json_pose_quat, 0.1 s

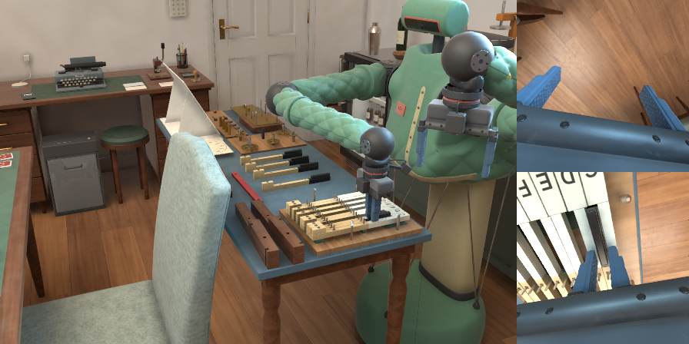R 543 411 879, 0 0 -100, 0 100 0, 15. L 597 752 1165, 0 0 -100, -64 77 0, 110. Camera 1269 1499 1557, -31 -86 -39, -94 35 -2
{"right": {"position": [0.543, 0.411, 0.879], "rotation": [0.000, 0.001, -1.000, 0.001], "gripper": 0.015}, "left": {"position": [0.597, 0.752, 1.165], "rotation": [0.002, -0.342, 0.940, 0.000], "gripper": 0.110}}

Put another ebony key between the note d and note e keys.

{"right": {"position": [0.543, 0.411, 0.883], "rotation": [0.000, 0.002, -1.000, 0.000], "gripper": 0.024}}
